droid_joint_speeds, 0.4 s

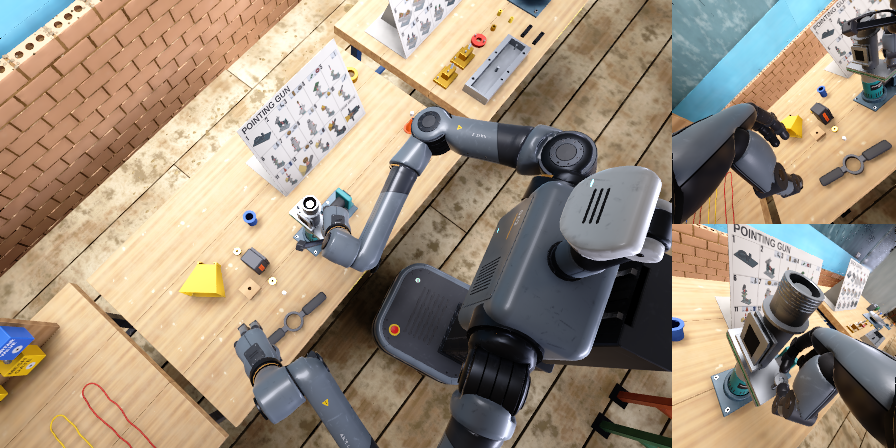R joints 64 19 -84 97 46 -112 160, 497 29 195, 10 7 -99, 39 -92 -2, 6, tips 17 29 108, 25 58 109, 6 44 65, -14 42 58. L joints -16 67 17 131 69 -68 8, 470 371 334, 0 0 -100, -94 34 0, 54, tips 17 -12 123, 27 -82 125, 6 -82 125, -13 -41 67. Torso joints 748. Base. Camera 323 307 1302, 14 -26 -96, -88 -47 0

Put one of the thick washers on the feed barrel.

[-0.02, 0.02, -0.03, 0.04, -0.07, 0.03, 0.05, 1.00, 0.000, 0.000, 0.000, 0.000, 0.000, 0.000, 0.000, 0.000, 0.000, 0.000, 0.000, 0.000, 0.00, 0.00, 0.00, 0.00, 0.00, 0.00, 0.00, 0.44, 0.000, 0.000, 0.000, 0.000, 0.000, 0.000, 0.000, 0.000, 0.000, 0.000, 0.000, 0.000, 0.000, 0.000, 0.000, 0.000]
